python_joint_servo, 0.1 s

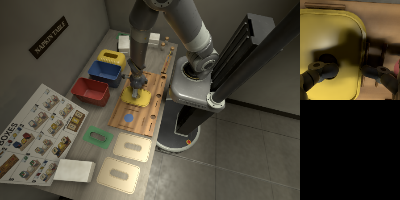R joints -33 35 -21 142 61 14 38, 368 64 25, 0 -2 -100, 0 -100 2, 40, tips 0 -32 158, 30 105 172, 0 30 160, -30 102 173. Torso joints 778. Base. Camera 204 553 836, 7 -48 -88, -96 -26 7
arm.servo_j([-0.581, 0.602, -0.367, 2.484, 1.062, 0.243, 0.664])
arm.gripper.move(0.040)
arm.move_thumb(0.000, -0.032, 0.158)
arm.move_index(0.030, 0.105, 0.172)
arm.move_middle(0.000, 0.030, 0.160)
arm.move_ring(-0.030, 0.102, 0.173)
torso.move(0.778)
base.move(0.000, 0.000, 0.000)

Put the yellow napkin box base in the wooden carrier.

arm.servo_j([-0.531, 0.599, -0.326, 2.486, 1.094, 0.231, 0.622])
arm.move_thumb(0.000, -0.033, 0.158)
arm.move_index(0.030, 0.104, 0.172)
arm.move_middle(0.000, 0.031, 0.160)
arm.move_ring(-0.030, 0.102, 0.174)
